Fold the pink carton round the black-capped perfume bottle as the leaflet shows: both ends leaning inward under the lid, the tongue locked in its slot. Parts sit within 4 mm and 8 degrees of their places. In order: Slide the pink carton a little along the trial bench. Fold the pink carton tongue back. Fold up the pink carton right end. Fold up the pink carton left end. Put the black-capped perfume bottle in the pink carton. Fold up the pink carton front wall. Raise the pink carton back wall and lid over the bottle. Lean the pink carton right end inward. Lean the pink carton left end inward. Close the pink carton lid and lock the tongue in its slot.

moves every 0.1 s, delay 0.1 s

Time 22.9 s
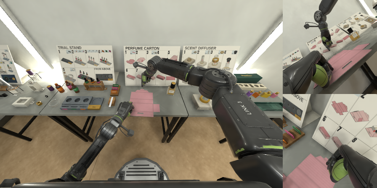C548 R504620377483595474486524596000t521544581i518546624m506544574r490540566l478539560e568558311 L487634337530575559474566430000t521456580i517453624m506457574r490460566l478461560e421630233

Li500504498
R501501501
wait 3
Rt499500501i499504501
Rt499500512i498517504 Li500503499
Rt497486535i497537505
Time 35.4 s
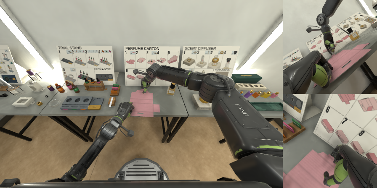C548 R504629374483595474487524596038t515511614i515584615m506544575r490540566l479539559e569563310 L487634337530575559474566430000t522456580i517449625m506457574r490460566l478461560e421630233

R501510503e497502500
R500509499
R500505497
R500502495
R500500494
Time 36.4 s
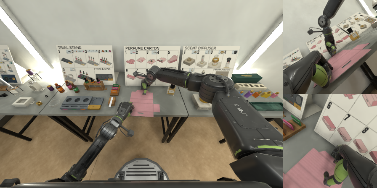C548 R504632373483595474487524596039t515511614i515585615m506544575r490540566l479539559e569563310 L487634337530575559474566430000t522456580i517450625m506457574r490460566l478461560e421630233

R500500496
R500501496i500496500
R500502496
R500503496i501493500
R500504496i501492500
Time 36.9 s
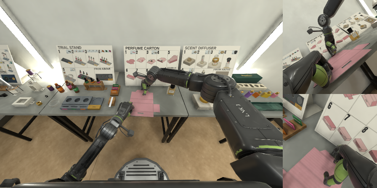C548 R504632371483595474488524596040t515511614i514588615m506544575r490540566l479539559e571563310 L487634337530575559474566430000t522456580i517450625m506457574r490460566l478461560e421630233

R500505496i501490499
Ri501489499
Ri502488499
Ri502488499
Ri502487499
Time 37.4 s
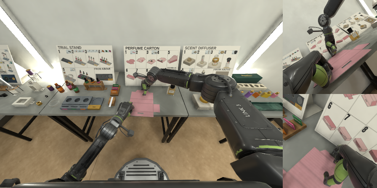C548 R504632371482595475488523597040t515511614i514588615m506544575r490540566l479539559e571563310 L487634337530575559474566430000t522456580i517450625m506457574r490460566l478461560e421630233

Ri502486499
Ri502485499
hold
Ri502484499
hold
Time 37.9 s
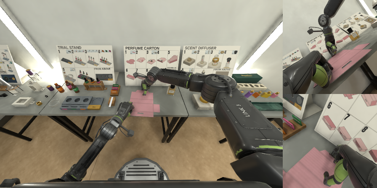C548 R504632371482595475488523597040t515511614i515587615m506544575r490540566l479539559e571563309 L487634337530575559474566430000t522456580i517450625m506457574r490460566l478461560e421630232

Ri502483498
hold
R500502498i502483498
R500501501i502483498 Li499496501
R499499501
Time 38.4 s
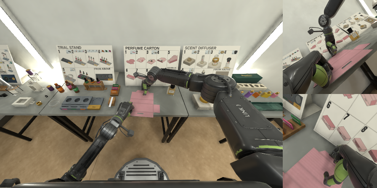C548 R505632372483595475488523597038t515511614i515583615m506544575r490540566l479539559e571563310 L487634337530575559474566430000t522456580i517451625m506457574r490460566l478461560e421630232

R498498499
R498498496 Li499497500
R499500494i501490498
hold
R498501495i502491498 Li499496501
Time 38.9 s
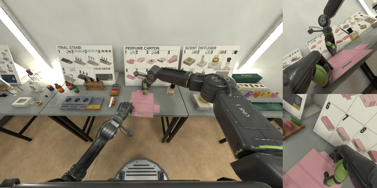C548 R505632372483595475488523596037t515511614i515580615m506544575r490540566l479539559e571563310 L487634337530575559474566430000t522456580i517451625m506457574r490460566l478461560e421630232

hold
Ri502491498
Ri502491498 Li499497500
R498501498499501500500i502492498 Li499497500
R499502501499502500500
R500501502 Li499496501
R500500501i501495500 Li499497500
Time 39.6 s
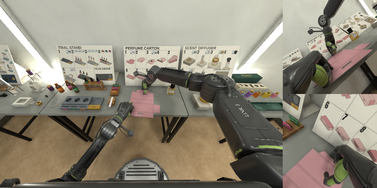C548 R505632373482595475490524597036t515511614i516579614m506544575r490540566l479539559e570563310 L487634337530575559474566430000t522456580i517450625m506457574r490460566l478461560e421630233

R500500501500500500500 Li499496501
Ri501498500
Ri500499500 Li499497500
Ri500500501
Ri500501501
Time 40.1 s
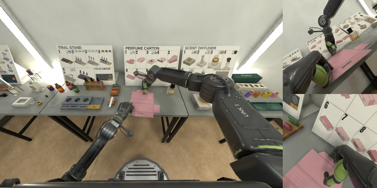C548 R505632374482595475490524597036t515510614i516578614m506544575r490540566l479539559e570563310 L487634337530575559474566430000t522456580i517450625m506457574r490460566l478461560e421630233

Rt500499501i500502502
R500500502t500498503i499504504 Li499498500
R502499504i499504503
R502499505i499504501
R501499504
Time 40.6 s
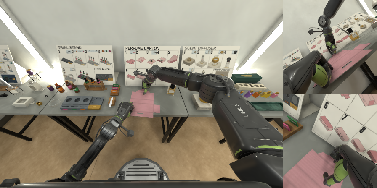C548 R505632374482595475490524597040t515508617i515583619m506544575r490540566l479539559e570564310 L487634337530575559474566430000t522456580i517450625m506457574r490460566l478461560e421630233

hold
hold
R501500501
R501499500
R501498499
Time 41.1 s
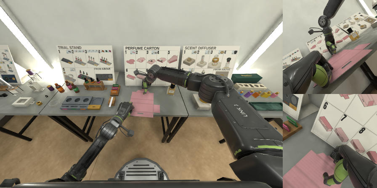C548 R505631375482595475490524597041t515509617i515585618m506544575r490540566l479539559e569564310 L487634337530575559474566430000t522456580i517450625m506457574r490460566l478461560e421630233

R501497497 Li499497500
R501499496
R500500495
R499501495
R499500496
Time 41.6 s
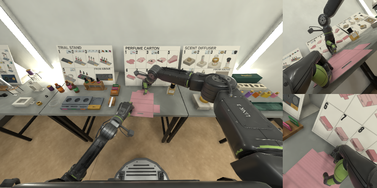C548 R506631373482595475490524597041t515509617i515586618m506544575r490540566l479539559e571563310 L487634337530575559474566430000t522456580i517450625m506457574r490460566l478461560e421630233

R500500496i501499500
R500501496
R499502496
R499502496e501497500
R499502496i500497500
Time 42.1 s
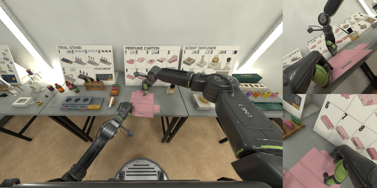C548 R505631371482595475490524597042t515509617i515587618m506544575r490540566l479539559e573563309 L487634337530575559474566430000t522456580i517450625m506457574r490460566l478461560e421630233

R499504497
R499505497i501494500
Li499496500
R500505498i501494500
Ri501494500
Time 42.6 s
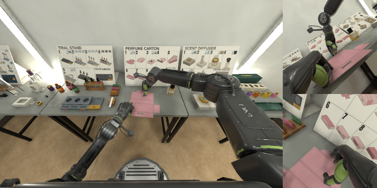C548 R505632370482595476490523597041t515509617i515586618m506544575r490540566l479539559e573562310 L487634337530575559474566430000t522456580i517450625m506457574r490460566l478461560e421630233

hold
Ri500496500 Li499497500
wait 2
R499501500t500501500i499499500
R499498500t500506500i500495500m500500498r500500499l500500499
R500490498t501511499i501491499m500500497r500500497l500500497
R501483496t501513499i501489498m500500497l501500497
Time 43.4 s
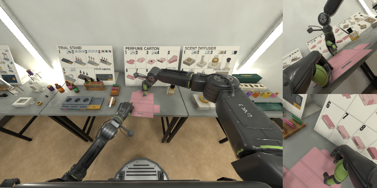C548 R505632370482595475490524597038t515510617i515582617m506544574r490540565l479539559e573562310 L487634337530575559474566430000t522456580i517450625m506457574r490460566l478461560e421630233

R503485494502496500500t501509498m500500497r500500497l501501497
R506490492505492499500t500504499m500500497r500500497l501501497
R509492490507489498500t499489500i499510500m500500503r500500504l500500503
R511491488508487497500t499488499i499512500r500499503l500499503
R513492486508486497500t498490498r500500502e523491492
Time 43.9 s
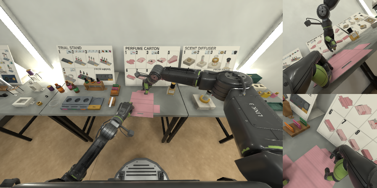C548 R507625366486597480480517596024t515520616i516574615m506544571r490540562l479539556e580558308 L487634337530575559474566430000t522456580i517450625m506457574r490460566l478461560e421630233

R514495484508486498500r500501502l500500502e524492491
R517500481509487499500
R521506478509487499500t501500500
R524510476508487500500
R527514473508487500500t501500500
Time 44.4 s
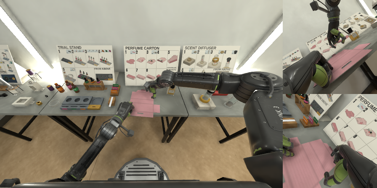C548 R516623356494600495456502590038t514510614i515583615m506544574r490540566l479539560e595555301 L487634337530575559474566430000t522456580i517449625m506457574r490460566l478461560e421630233

R528515471509487500500
R526516473508487500500
R516514484505492500500
R505511496
R499511502
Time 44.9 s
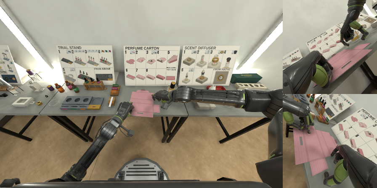C548 R529631343494599509438489577038t515511614i515583615m506544574r490541566l479539560e612561288 L487634337530575559474566430000t522456580i517449625m506457574r490460566l478461560e420630233

R498511502
R496506502e494501505
R493503502
R491503502
R492502502
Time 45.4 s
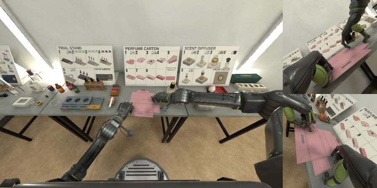C548 R528634343494599509438489577038t514511614i515583615m506544574r490541566l479539560e610562289 L487634337530575559474566430000t522456580i517449625m506457574r490460566l478461560e421630233

R494499502t502499501
R496496502t504500501 Li500498500
R496492501t505501500
R496490500t505502499
R496488501501503503500t506503499
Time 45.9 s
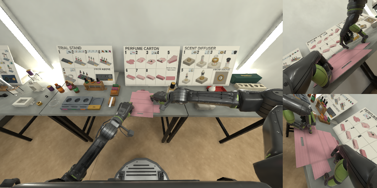C548 R526633344494599508437490577040t512508615i515583615m506544574r490541566l479539560e609562290 L487634337530575559474566430000t522456580i517450625m506457574r490460566l478461560e421630233

R495487502501505506500
R493488502502506506500t507503499 Li499498500
R490489502502506506500
R488492502502507507500
R486495502503507507500t507503499
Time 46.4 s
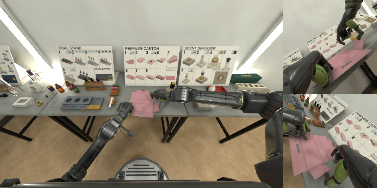C548 R524626344487598512445483582039t513509614i515583615m506544574r490541566l479539560e611563288 L486634337529575559474566430000t522456580i517449625m506457574r490460566l478461560e420630233

R486501503503506506500
R486506504503506506500
R487510503503507506500
R489512503504507505500t499496502
R489508503504506506500t498497502
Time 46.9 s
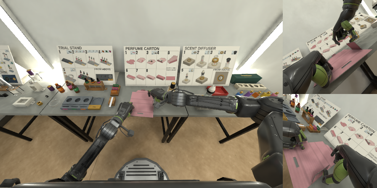C548 R518625345478596519457473586036t520513613i515583615m506544574r490541566l479539560e609571288 L487634337530575559474566430000t522456580i517449625m506457574r490460566l478461560e421630233

R489508502504505506500t497498501
R491510502504505505500t497499501e493519498
R492511502504506505500t497499500e493520497 L499507502
R496512501504506505500e495521494 L498496501
R499512500504505504500t499500500 L497483502498500502500
